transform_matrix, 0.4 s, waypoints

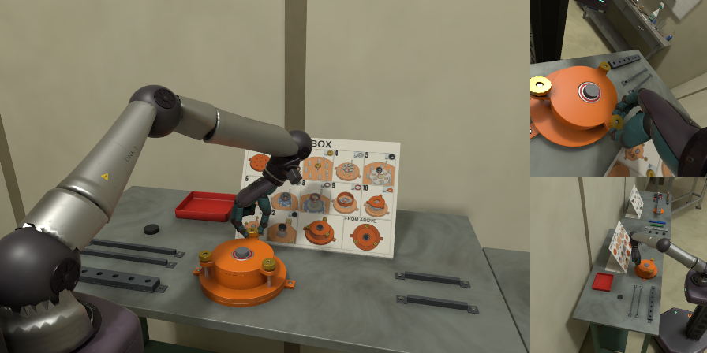R 561 -133 87, 0 0 -100, -45 89 0, 21, tips 14 28 124, 23 64 125, 6 64 125, -10 40 64, -21 39 57. Base. Camera -298 -445 586, 89 29 -36, 30 -95 -1
matrix: -0.892 -0.451 -0.001 0.561 -0.451 0.892 -0.004 -0.133 0.003 -0.003 -1.000 0.087; gripper: 0.021; thumb: 0.014 0.028 0.124; index: 0.023 0.064 0.125; middle: 0.006 0.064 0.125; ring: -0.010 0.040 0.064; little: -0.021 0.039 0.057
base: 0.000 0.000 0.000

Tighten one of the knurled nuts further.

matrix: -0.831 0.556 0.005 0.561 0.556 0.831 -0.002 -0.133 -0.005 0.001 -1.000 0.087; gripper: 0.006; thumb: 0.018 0.053 0.115; index: 0.022 0.052 0.121; middle: 0.005 0.051 0.119; ring: -0.010 0.040 0.059; little: -0.021 0.039 0.053
